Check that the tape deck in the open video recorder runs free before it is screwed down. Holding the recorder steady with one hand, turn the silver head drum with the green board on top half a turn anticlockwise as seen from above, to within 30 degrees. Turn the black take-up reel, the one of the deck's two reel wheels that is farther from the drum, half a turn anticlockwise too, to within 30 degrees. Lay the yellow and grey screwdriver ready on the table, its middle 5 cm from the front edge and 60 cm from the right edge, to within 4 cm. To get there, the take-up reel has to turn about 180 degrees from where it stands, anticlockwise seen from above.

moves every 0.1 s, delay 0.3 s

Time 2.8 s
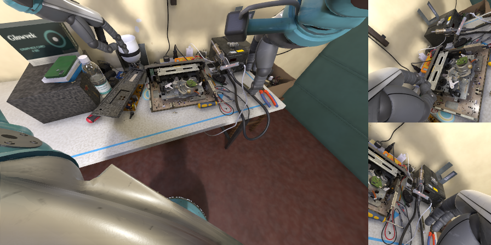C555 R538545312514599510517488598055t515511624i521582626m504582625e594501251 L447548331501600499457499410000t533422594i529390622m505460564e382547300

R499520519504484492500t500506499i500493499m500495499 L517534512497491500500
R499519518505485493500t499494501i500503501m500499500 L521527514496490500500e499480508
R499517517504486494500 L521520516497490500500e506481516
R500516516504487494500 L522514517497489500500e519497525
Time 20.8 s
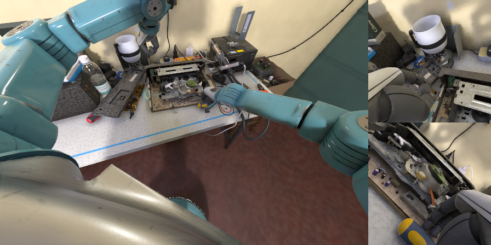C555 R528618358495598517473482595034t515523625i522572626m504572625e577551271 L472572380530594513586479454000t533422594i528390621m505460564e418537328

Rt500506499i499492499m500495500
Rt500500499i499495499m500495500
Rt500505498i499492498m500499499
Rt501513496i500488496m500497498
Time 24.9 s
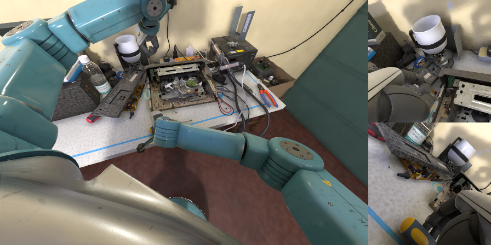C555 R472617321493598516463483591021t515530624i522567626m504566625e555572269 L472572380530594513586479454000t533422594i528390621m505460564e417537328

R501502500
Rt501510498i499492498m500497499
Rt499500500i500500499m500500501
Rt500499500i500501500m500501500
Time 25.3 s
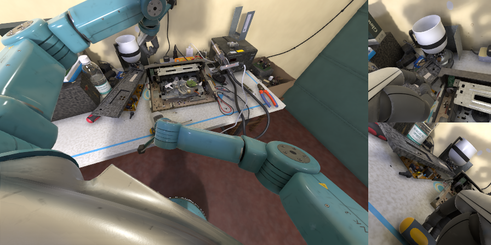C555 R472618321493598517463482591021t516530624i522567626m505566625e555574268 L472572380530594513586479454000t533422594i528390621m505460564e417538328

Rt500499500i500502500m500502500
Rt500498499i500502500m500502499
Rt500498500i500502500m500503500
Rt500490499i500508499m500509500
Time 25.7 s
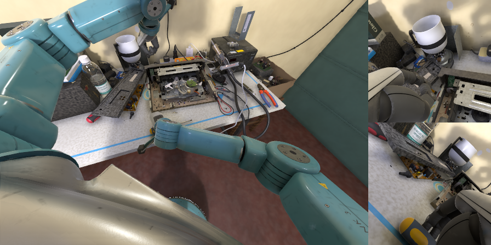C555 R472618321493598517463482591024t515528625i522568626m504567625e555574268 L472572380530594513586479454000t533422594i528390621m505460564e417537328

Rt500490500i499508499m500510500
Rt500491500m500506500
Rt500493500
hold
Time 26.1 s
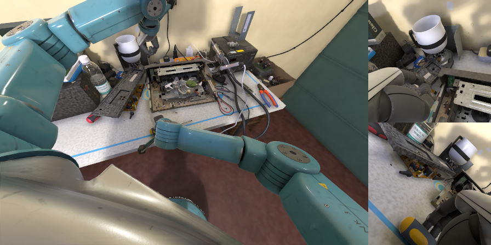C555 R472619321493598516463482591031t515525624i522571626m504571625e555574268 L472572380530594513586479454000t533422594i528390621m505460564e417537328

Rt500495500
R500496500t500496501
R500488500
R500476500t500500501
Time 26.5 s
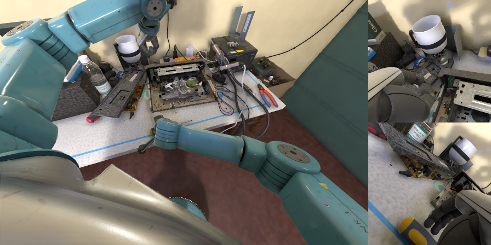C555 R472618321493598516463482591046t515517624i521578625m504577625e555574268 L472572380530594513586479454000t533422594i528390621m505460564e417537328

R500465500t500503500i500499500
R500459500t500496500i500507501m500508501e502475511
R500456500t500492500i500510501m500511501e502466513
R500460500i500509500m500509500e502460513
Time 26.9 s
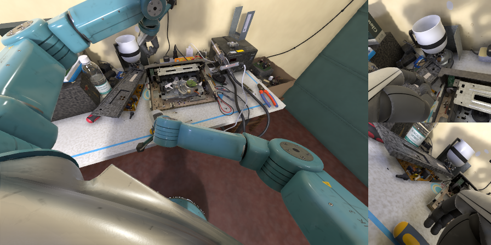C555 R472613321493598516463482591049t515513625i521578625m504577625e555571269 L472572380530594513586479454000t533422594i528390621m505460564e417537328

R499469500e501468509
R499481500
hold
hold
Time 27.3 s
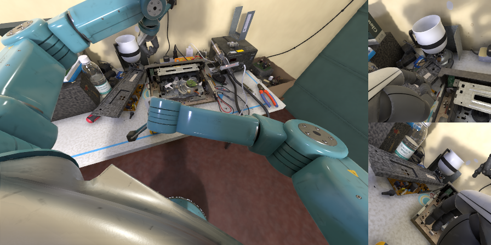C555 R472596321493598517463482591063t515508625i521586626m504586626e557558274 L472572380530594513586479454000t533422594i528390621m505460564e417537328

hold
hold
hold
hold
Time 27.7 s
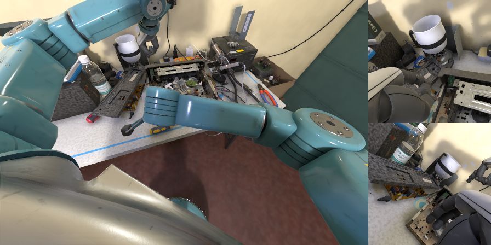C555 R472591321493598516463482591066t515506625i521588625m504587625e556554275 L472571380530594513586479454000t533422594i528390621m505460564e417537328

hold
hold
hold
hold
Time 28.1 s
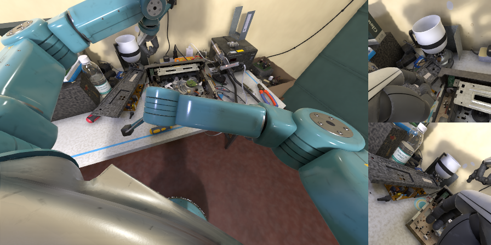C555 R472591321493598516463482591066t515506625i521588625m504587625e556554275 L472571380530594513586479454000t533422594i528390621m505460564e417537328

hold
hold
hold
hold
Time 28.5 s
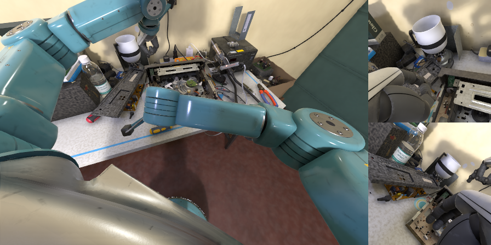C555 R472591321493598516463482591066t515506625i521588625m504587625e556554275 L472571380530594513586479454000t533422594i528390621m505460564e417537328

done
